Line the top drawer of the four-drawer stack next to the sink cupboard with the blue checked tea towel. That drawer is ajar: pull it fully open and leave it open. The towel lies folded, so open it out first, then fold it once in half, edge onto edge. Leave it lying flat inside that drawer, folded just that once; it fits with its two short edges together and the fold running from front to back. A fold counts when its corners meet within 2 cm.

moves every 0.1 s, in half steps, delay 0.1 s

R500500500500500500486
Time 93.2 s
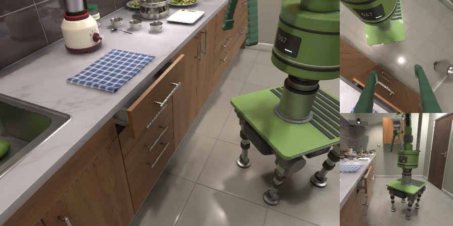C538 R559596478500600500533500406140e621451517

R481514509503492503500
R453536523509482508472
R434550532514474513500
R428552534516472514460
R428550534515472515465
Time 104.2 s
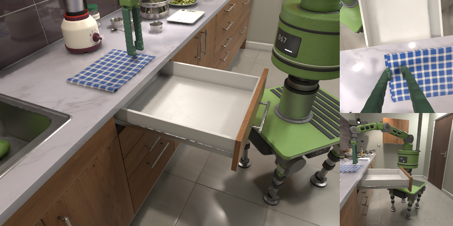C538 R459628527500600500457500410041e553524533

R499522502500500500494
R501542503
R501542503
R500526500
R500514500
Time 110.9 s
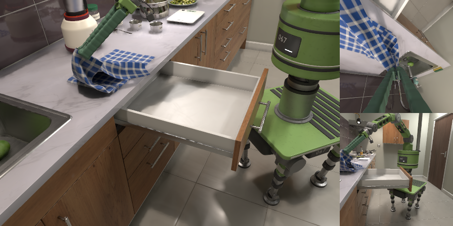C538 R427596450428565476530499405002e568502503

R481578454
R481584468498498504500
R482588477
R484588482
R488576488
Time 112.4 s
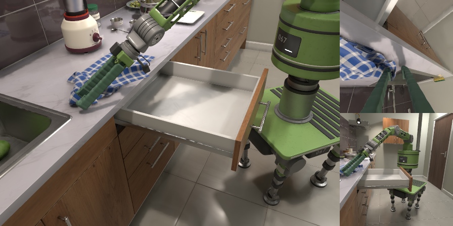C538 R421631437426562474533500406040e560536495

R526454509
R541442520499502497500
R555446535500508489500
R557454545500514485500
R553470547500516480500
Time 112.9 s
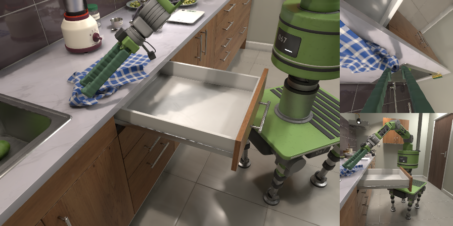C538 R428619441427564475531499405040e564517496

R548484550499516478500
R549486552500518474500
R556482557499520471500
R558482562500522470500
R554486565500522470500
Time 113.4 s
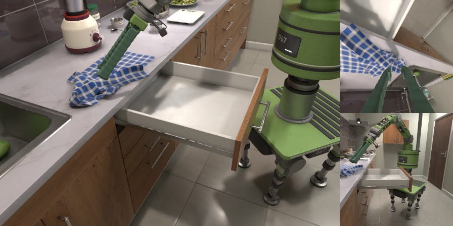C538 R442612455437577485515493401040e569500501

R550492566498522469500
R550496566498522469500
R546502570498520469500
R543510571498520469500
R542516573499522471500
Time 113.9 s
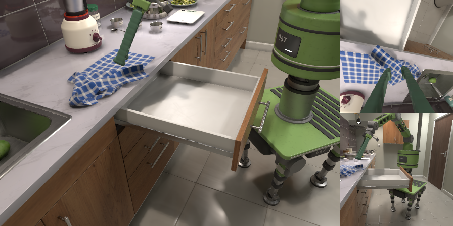C538 R455610473457590495493491401040e571493508

R542518573499522471500
R540518574498522469500
R537518575498522469500
R539520576499520471500
R538518573499520473500
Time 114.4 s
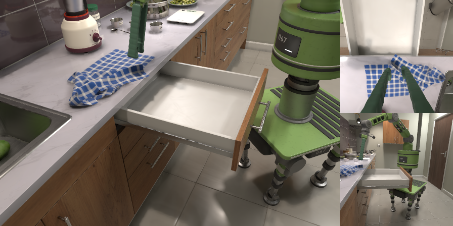C538 R466614494482598499470494405040e567496516

R533520560499518478500
R521524542501512483500
R513518521502506490500
hold
hold
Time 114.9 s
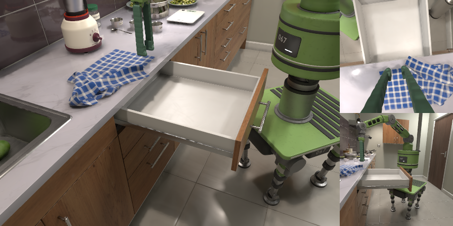C538 R473619507500600500457500410040e562502523

R500500500500500500500
R499502497
R491512472
R478524436
R470532415
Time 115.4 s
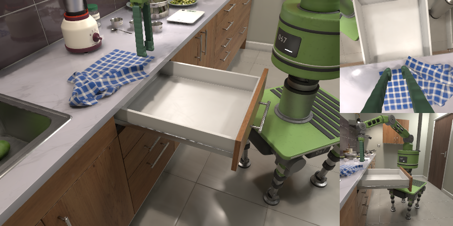C538 R472620505500600500457500410040e561504521

R472534415
R479540438
R486550461
R492548483
R496534494
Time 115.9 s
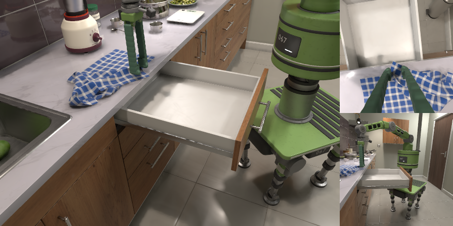C538 R466631487501600501457501410040e556525511

R498518499
R500514500497500501490
R500512500498500499490
R500512500498500499490
R501512498498500499490
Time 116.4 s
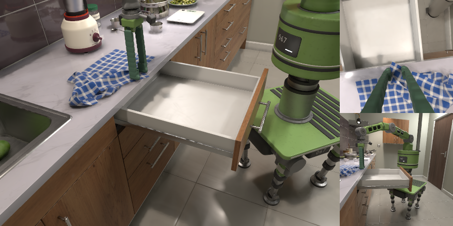C538 R466634487500600501457501410039e556528511

R501512498498500499490
R501512498498498499490
R501512498498498499490
R501512498498500499490
R501512498498500499490
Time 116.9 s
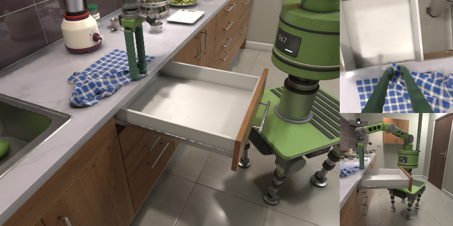C538 R466634487500600501457501410027e556528511

R501512498496500498490
R501512498496500498490
R501512498498500499490
R501512498497498501490
R501512498498498499493
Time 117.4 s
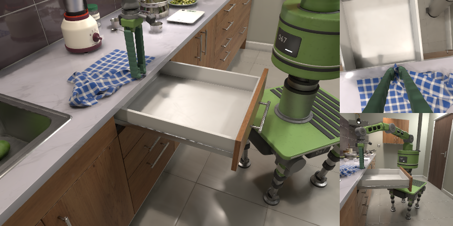C538 R466634487500600501457501410013e556529511

R503512499498500499495
R501512498
R501512498498500499495
hold
hold
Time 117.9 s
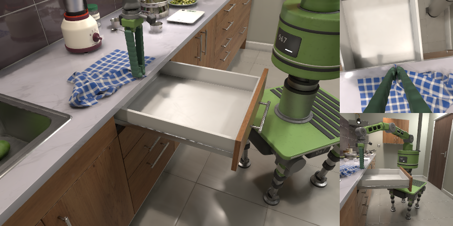C538 R466634487499600501457500410002e556527511

hold
hold
hold
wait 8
R497484488499498502500
R491456476499494506500
